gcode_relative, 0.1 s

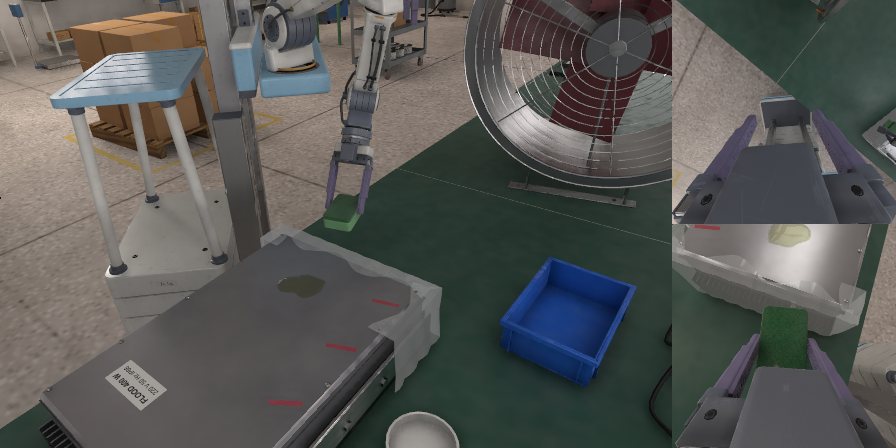R 363 -496 171, -26 -48 -84, -87 49 -1, 65. L 617 -13 480, 0 0 -100, 0 -100 0, 80. Camera 280 -1415 698, 6 85 -53, 99 -10 -5

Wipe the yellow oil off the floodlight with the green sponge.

T1 G91 G1 X-0.4 Y-18.4 Z4.2 A0.1 B0.0 C2.9 S63.3
